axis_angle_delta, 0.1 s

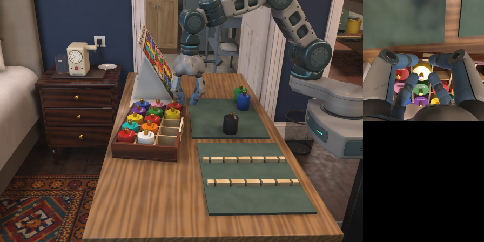R 600 -38 125, 1 -2 -100, 77 63 0, 35, tips 0 -27 157, 27 0 157, 0 27 157, -27 0 157. Base. Camera 684 1111 585, -5 -90 -43, -100 4 2

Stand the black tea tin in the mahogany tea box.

position: -4.6 0.8 0.1; rotation: 0.29 0.33 0.90 1.6; gripper: 3.4; thumb: 0.0 0.1 -0.1; index: 0.0 0.0 0.0; middle: 0.0 0.0 -0.1; ring: 0.0 0.0 0.0
base: 0.0 0.0 0.0
